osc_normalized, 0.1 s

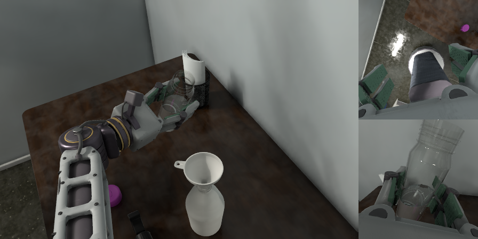R 624 -515 225, 88 -44 -16, -46 -79 -40, 53. L 507 -19 491, 0 0 -100, 0 -100 0, 112. Camera 145 -721 711, 63 28 -72, 33 -94 -8

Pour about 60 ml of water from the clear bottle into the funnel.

[-0.040, 0.010, 0.005, 0.045, -0.032, 0.018, 0.19, 0.000, 0.000, 0.000, 0.000, 0.000, 0.000, -1.00]
